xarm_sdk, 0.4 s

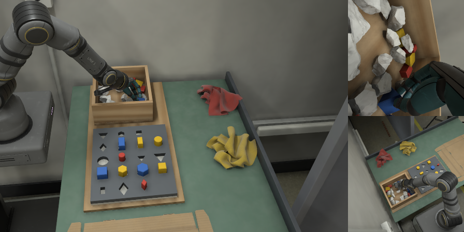R 483 170 57, 46 -14 -87, 30 95 0, 4, tips 12 29 104, 18 47 105, 3 45 105. Base. Camera 421 -851 897, 15 72 -67, 99 -16 5
arm.set_servo_cartesian([483.4, 170.3, 57.3, 179.7, 29.0, 162.2])
arm.set_gripper_position(45)
arm.move_thumb(12.3, 29.4, 104.4)
arm.move_index(17.8, 47.0, 105.3)
arm.move_middle(3.2, 45.4, 104.5)
base.move(0.0, 0.0, 0.0)

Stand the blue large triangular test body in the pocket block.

arm.set_servo_cartesian([483.4, 170.2, 49.8, 178.8, 27.7, 166.7])
arm.set_gripper_position(244)
arm.move_thumb(12.7, 19.2, 104.5)
arm.move_index(17.9, 58.4, 105.4)
arm.move_middle(3.2, 58.2, 105.5)
